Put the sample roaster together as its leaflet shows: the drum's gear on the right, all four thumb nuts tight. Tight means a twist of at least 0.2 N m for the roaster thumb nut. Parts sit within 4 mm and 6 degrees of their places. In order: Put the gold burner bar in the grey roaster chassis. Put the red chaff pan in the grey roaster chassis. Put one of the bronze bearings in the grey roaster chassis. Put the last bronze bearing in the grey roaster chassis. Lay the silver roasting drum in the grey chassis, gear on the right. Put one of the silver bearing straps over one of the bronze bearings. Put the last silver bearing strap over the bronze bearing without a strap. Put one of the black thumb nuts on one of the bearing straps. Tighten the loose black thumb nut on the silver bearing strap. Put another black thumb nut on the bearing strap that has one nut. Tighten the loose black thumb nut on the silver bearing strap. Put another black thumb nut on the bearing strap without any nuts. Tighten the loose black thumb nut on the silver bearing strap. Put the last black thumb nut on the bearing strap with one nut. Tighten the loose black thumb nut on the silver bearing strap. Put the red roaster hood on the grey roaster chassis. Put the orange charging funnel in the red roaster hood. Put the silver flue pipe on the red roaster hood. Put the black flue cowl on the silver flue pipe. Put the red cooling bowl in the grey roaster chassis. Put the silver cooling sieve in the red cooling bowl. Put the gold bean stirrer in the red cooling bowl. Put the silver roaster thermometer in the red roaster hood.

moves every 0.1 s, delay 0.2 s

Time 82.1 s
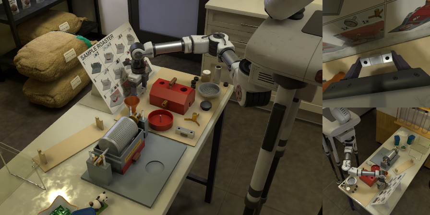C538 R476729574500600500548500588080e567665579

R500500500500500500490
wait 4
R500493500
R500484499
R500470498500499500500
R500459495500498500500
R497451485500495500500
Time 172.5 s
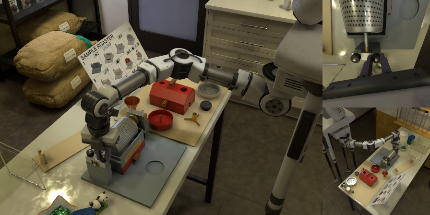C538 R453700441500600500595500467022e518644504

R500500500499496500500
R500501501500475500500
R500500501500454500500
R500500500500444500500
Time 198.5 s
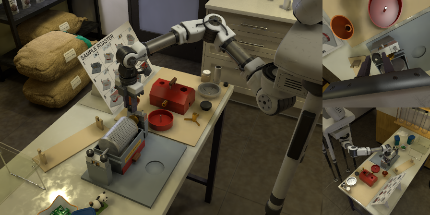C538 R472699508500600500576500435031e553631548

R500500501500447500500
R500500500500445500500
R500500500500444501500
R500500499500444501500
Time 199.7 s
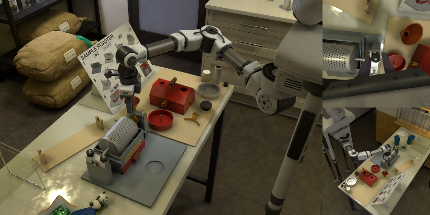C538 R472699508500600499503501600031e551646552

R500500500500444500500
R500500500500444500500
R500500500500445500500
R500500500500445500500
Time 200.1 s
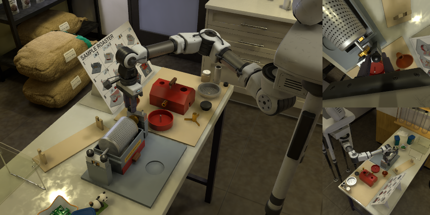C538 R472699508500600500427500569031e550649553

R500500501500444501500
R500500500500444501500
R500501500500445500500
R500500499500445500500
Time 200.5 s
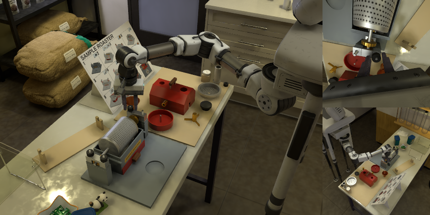C538 R471699508499600500400499492031e550652553

R500500500501444500500
R500500500501444500500e497508499
R500500500500445500500
R500500500500448500469
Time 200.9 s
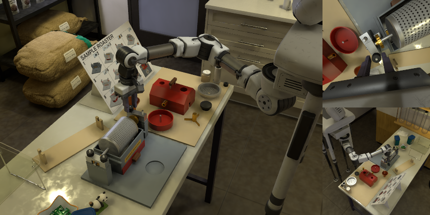C538 R472699508500600500440499420031e549654553

R500500500500466500500
R500501500500487500500
hold
hold
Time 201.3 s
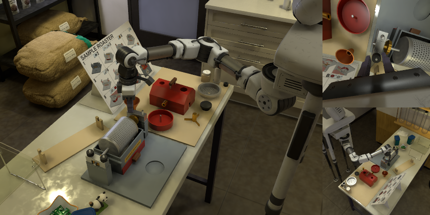C538 R472699508500600499506499400031e548657553

R500500500500500500500
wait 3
R500500500500523500500
R500500501500547500500
R500500501500555500500
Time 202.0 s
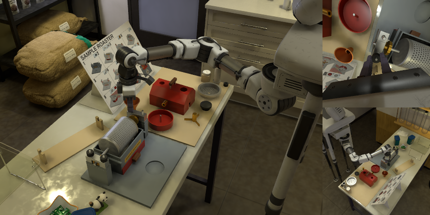C538 R472699508500600499508499400022e548657553

R500500501500556500500
R500500501500556500500
R500500501500556499500
R500500501499556499500e500499500
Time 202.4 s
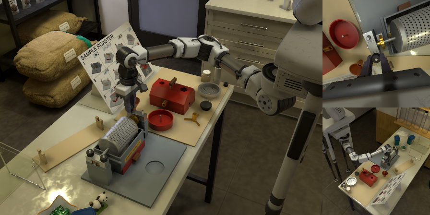C538 R471699508499600500437499422022e549655553

R500500501500556500500
R501500501500556500500
R501500501500556500500
R501500501500556499500
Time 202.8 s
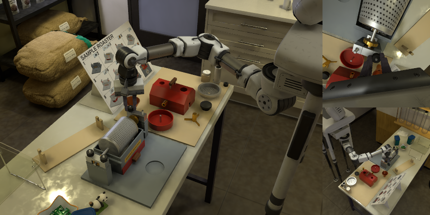C538 R471699508499600500400499496022e549653553

R501500501499556499500
R501500501499556499500
R501500501500556499500
R501500501500556499500
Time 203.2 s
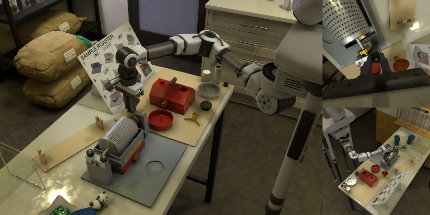C538 R471699508499600500431500572022e550650553

R501500500499556499500
R501500500499556499500
R501499500499555499500
R501499500499555499500
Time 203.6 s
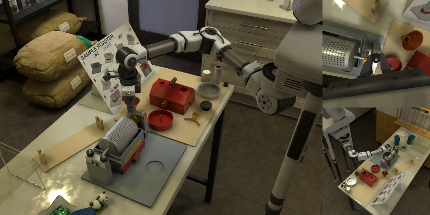C538 R471699508499600500508500600022e550646552

R501499500499556500500e502492499
R501499500499556500500
R501499500499556500500
R501499500499556500500
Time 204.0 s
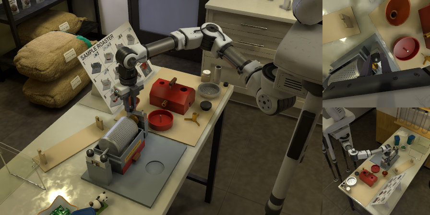C538 R471700508499600500580500560022e551642551

R500499500499556500500
R500499500499556500500
R500499500499552500514
R500499500499532500509
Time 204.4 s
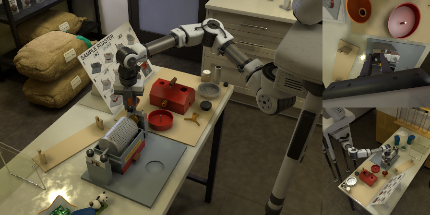C538 R471700508499600500598501480022e552636550

R500499500499511500500
hold
R500500500500500500500
hold
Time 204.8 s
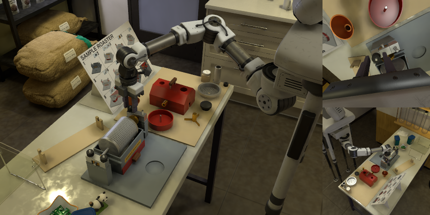C538 R472699508499600499576500435036e552633549

hold
R500500500500500500505
hold
hold
R500500500500496500500
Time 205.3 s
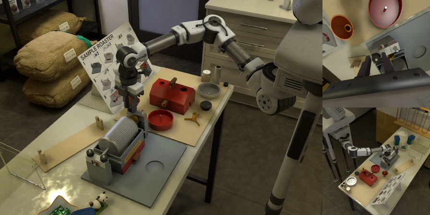C538 R472699508499600499576500435031e553633549

R500500500500476500500
R500500500500456500500
R500501500500446500500
R500501499501444500500
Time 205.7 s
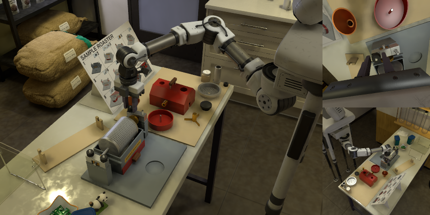C538 R472699508499600499590500456031e552634549

R500501500501445500500e497516504
R500500500500445501500
R500500500500444500500
R500500500500444500500
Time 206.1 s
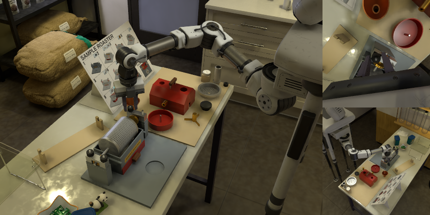C538 R472700508500600500593500537031e551640551

R500500500500445500500
R500500501500445501500
R500501500500444501500
R500500500500444500500
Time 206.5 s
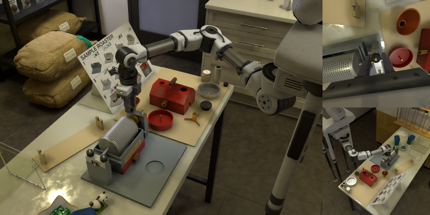C538 R471699508500600499535501594031e551645552

R500500500500444500500
R500500500500445501500
R500500500500445501500
R500500500501444500500
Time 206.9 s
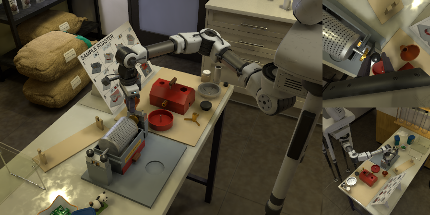C538 R471700508500600499452501588031e550648553

R499500500501444500500
R500500500500445500500
R500500500500445500500
R500500500500444500500
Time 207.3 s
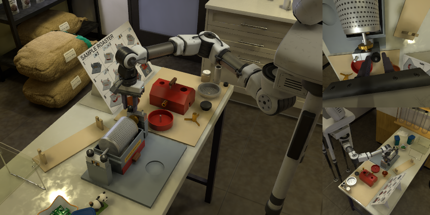C538 R471700508500600500403500523031e549651553

R500500500500444500500
R500500500500444501500
R500500500500445501500
R500501500500445500500
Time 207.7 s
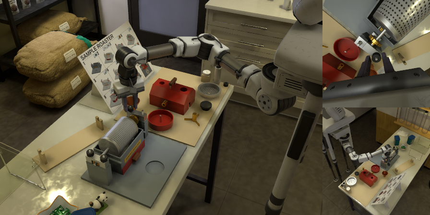C538 R471700508500600499418500443031e549654553

R500501500500444500500
R500500500501448500469e499507500
R500500500501467500500
R499500500500487500500
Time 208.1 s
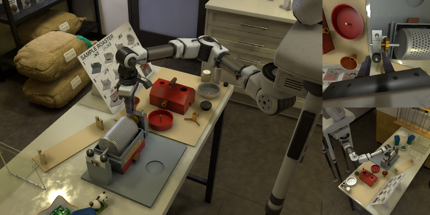C538 R471700508500600499487499401031e549656553

R499500500500497500500
hold
hold
hold
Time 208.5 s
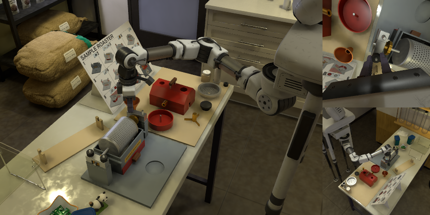C538 R471700508500600499509500400022e548657553

hold
R500500501500524500500
R500500501500547500500
R500500501500556500500
R500500501500557500500
R500500501500556500500
